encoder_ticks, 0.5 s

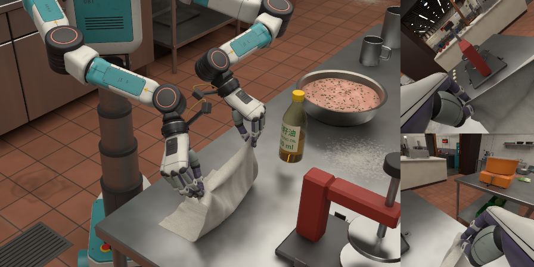R joints 76 -14 -93 44 35 -55 115, 668 228 149, 23 48 -85, 90 -45 0, 0, tips 16 46 119, 21 59 122, 4 57 122, -12 53 120, -28 56 107. L joints 52 68 -66 118 26 -91 97, 489 379 155, 10 11 -99, -66 -74 -15, 0, tips 18 -50 121, 21 -63 123, 4 -50 124, -13 -50 120, -28 -53 107. Torso joints 505. Camera 1591 122 914, -83 10 -55, 11 99 1
2910,1885,992,2546,2444,1425,3358,0,16,46,119,21,59,122,4,57,122,-12,53,120,-28,56,107,2645,2818,1293,3387,2348,1013,3156,0,18,-50,121,21,-63,123,4,-50,124,-13,-50,120,-28,-53,107,505

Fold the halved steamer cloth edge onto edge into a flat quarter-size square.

2870,1842,984,2455,2423,1460,3347,0,17,54,115,20,49,119,4,54,121,-12,53,120,-27,56,108,2588,2780,1247,3383,2188,987,3236,0,18,-64,113,20,-55,121,5,-43,120,-13,-50,120,-28,-54,107,505
